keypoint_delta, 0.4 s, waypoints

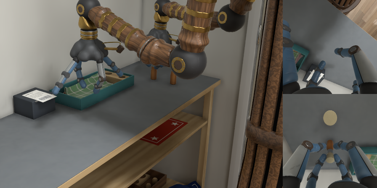R 86 618 1977, -9 99 6, -98 -7 -20, 40, tips 0 -30 179, 29 0 179, 0 29 179, -30 0 179. L -170 540 1430, 0 100 0, 70 0 -72, 50, tips 0 35 179, 146 0 157, 0 -35 179, -145 0 158. Base. Camera 700, 1 37 93, 100 -3 0

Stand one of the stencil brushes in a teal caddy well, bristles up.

R500500500486499497514501503t500509500i493500500m500493500r507500500 L500500500503500497497500504t500500500i499500500m499499500r501500500 B500500500
